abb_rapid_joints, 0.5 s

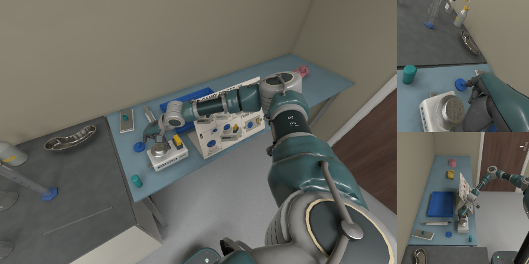R joints 82 49 -107 97 70 -31 18, 574 -114 961, 0 2 -100, 77 64 2, 71, tips 15 -12 123, 16 105 124, 6 44 79, -10 40 66, -21 39 59. Torso joints 816. Base. Camera 120 -46 1534, 55 -35 -76, -53 -85 0
MoveAbsJ [82.0,48.8,-106.8,96.5,70.3,-31.1,18.5], vmax, fine, tool0;
g_MoveTo 71.3;
Set_thumb [14.7,-11.5,123.2];
Set_index [15.9,105.3,123.9];
Set_middle [5.9,44.3,79.0];
Set_ring [-9.6,39.9,65.8];
Set_little [-21.5,38.7,59.3];
Set_torso [816.0];
Set_base [0.0,0.0,0.0];

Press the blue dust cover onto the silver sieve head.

MoveAbsJ [82.8,48.3,-105.9,95.3,74.0,-31.8,17.9], vmax, fine, tool0;
g_MoveTo 56.6;
Set_thumb [14.8,-0.8,124.6];
Set_index [14.9,94.5,125.5];
Set_middle [5.9,43.3,74.0];
Set_little [-21.3,38.7,59.3];
Set_base [0.0,-0.1,0.0];
